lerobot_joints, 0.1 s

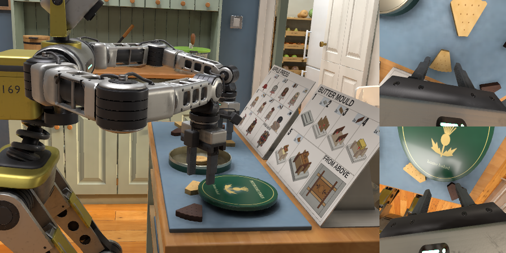R joints 90 57 -92 114 -90 89 -156, 401 -229 91, 0 0 -100, 55 -84 0, 60. L joints 91 40 -100 74 -87 81 54, 539 252 54, 0 0 -100, -33 94 0, 60. Torso joints 353. Base. Camera 274 -1185 471, 10 96 -26, 100 -9 5
{"right_j1.pos": 90.2, "right_j2.pos": 56.9, "right_j3.pos": -91.6, "right_j4.pos": 114.2, "right_j5.pos": -90.3, "right_j6.pos": 88.6, "right_j7.pos": -156.0, "right_grip.pos": 55, "left_j1.pos": 90.6, "left_j2.pos": 39.5, "left_j3.pos": -99.9, "left_j4.pos": 74.1, "left_j5.pos": -86.9, "left_j6.pos": 80.9, "left_j7.pos": 53.5, "left_grip.pos": 54, "t1.pos": 353.1, "forward.pos": 0.0, "left.pos": 0.0, "turn_left.pos": 0.0}

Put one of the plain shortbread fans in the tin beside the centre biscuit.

{"right_j1.pos": 90.2, "right_j2.pos": 56.9, "right_j3.pos": -91.6, "right_j4.pos": 114.2, "right_j5.pos": -90.3, "right_j6.pos": 88.6, "right_j7.pos": -156.0, "right_grip.pos": 55, "left_j1.pos": 89.1, "left_j2.pos": 39.5, "left_j3.pos": -100.2, "left_j4.pos": 73.9, "left_j5.pos": -87.7, "left_j6.pos": 79.3, "left_j7.pos": 53.5, "left_grip.pos": 54, "t1.pos": 353.1, "forward.pos": -0.1, "left.pos": 0.0, "turn_left.pos": 0.0}
